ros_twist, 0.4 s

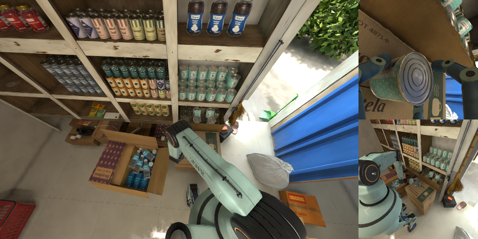R 447 140 132, 78 -42 -47, -21 -87 44, 72, tips 0 -53 147, 27 16 146, -42 25 146. Base. Camera 40 213 1079, 52 2 -85, 4 -100 0

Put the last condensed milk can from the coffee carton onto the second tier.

twist: {linear: {x: 0.000, y: 0.000, z: 0.000}, angular: {x: 0.00, y: 0.00, z: 0.00}}
gripper: {position: 0.068}
thumb: {thumb_x: 0.000, thumb_y: 0.000, thumb_z: 0.000}
index: {index_x: -0.011, index_y: -0.006, index_z: 0.000}
middle: {middle_x: 0.000, middle_y: 0.000, middle_z: 0.000}
cmd_vel: {linear: {x: 0.000, y: 0.000}, angular: {z: 0.000}}
